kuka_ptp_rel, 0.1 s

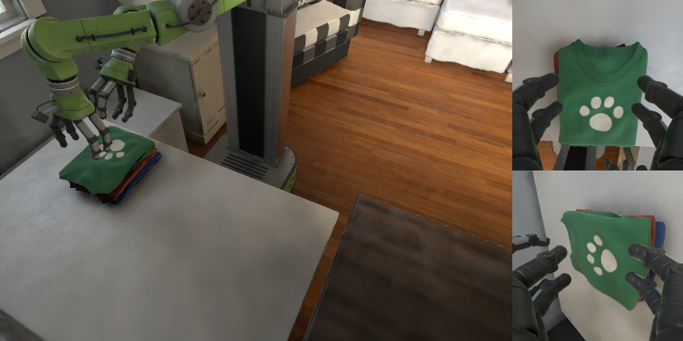R joints -10 -32 27 111 154 72 -12, 494 -148 893, 71 4 -71, -70 -3 -71, 66, tips 18 -41 147, 18 42 147, -18 41 147, -18 -41 147. L joints -31 40 25 32 140 107 -90, 624 -99 912, 17 1 -98, 5 -100 0, 85, tips 18 51 147, 18 -50 147, -18 -50 147, -18 50 147. Torso joints 747. Base. Camera 941 540 1490, -57 -29 -76, -45 89 0

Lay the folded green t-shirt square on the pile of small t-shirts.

R: GRIP(66.4)
R: SET_thumb({thumb_x 0.0, thumb_y -1.4, thumb_z 0.0})
R: SET_middle({middle_x 0.0, middle_y 1.8, middle_z 0.0})
R: SET_ring({ring_x 0.0, ring_y -1.8, ring_z 0.0})
L: PTP_REL {A1 0.03, A2 -0.38, A3 0.41, A4 0.22, A5 -0.15, A6 0.32, A7 -0.20}
L: GRIP(87.9)
